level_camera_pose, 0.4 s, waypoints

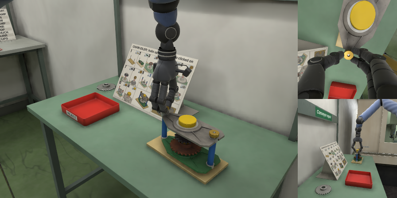R 58 405 776, 0 100 0, -55 0 -83, 18, tips 0 -20 175, 15 21 177, -15 20 177. Base. Camera 562, 0 44 90, 100 0 0
R514601444500600500445500417018t500500500i500500500m500500500 B500500500

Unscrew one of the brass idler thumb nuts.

R514601444500600499520499402003t500516493i500484494m500486495
